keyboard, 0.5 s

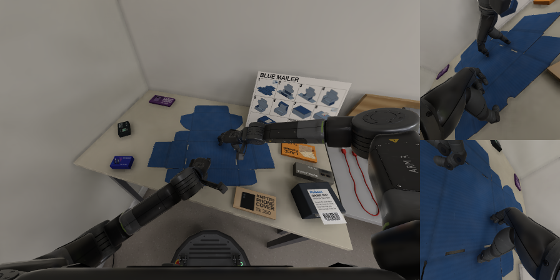R 98 595 454, 11 97 20, -85 -1 52, 92, tips 12 -7 124, 19 101 126, 4 99 125, -13 102 122, -28 101 104. L -21 579 293, 3 99 10, -24 11 -96, 35, tips 16 -11 116, 16 -78 109, 6 -44 75, -10 -40 66, -22 -39 60. Base. Head 0 49. Camera 1410, 0 76 65, 100 0 0

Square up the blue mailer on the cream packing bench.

R> x2 thumb 1 -3 0 index 1 1 0 middle 0 1 -1 L> d2 f24 s16 i1 q1 x9 thumb -1 -2 1 index 0 0 1 middle 0 0 -1 little 1 0 0
